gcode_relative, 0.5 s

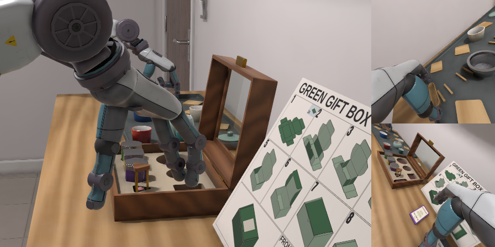R 647 -565 165, 0 0 -100, 85 53 0, 119, tips 21 -14 152, 30 130 154, 6 130 155. L 832 639 28, 2 0 -100, -98 19 -2, 55, tips 21 -7 153, 21 -109 155, 8 -54 93. Base. Camera 582 -1235 423, 17 95 -26, 98 -17 1

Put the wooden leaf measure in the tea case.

T2 G91 G1 X0.0 Y0.0 Z0.0 A0.0 B0.0 C0.0 S48.0
T2 M100 (thumb) 0.1 -1.1 0.0
T2 M100 (index) 1.4 3.5 0.0
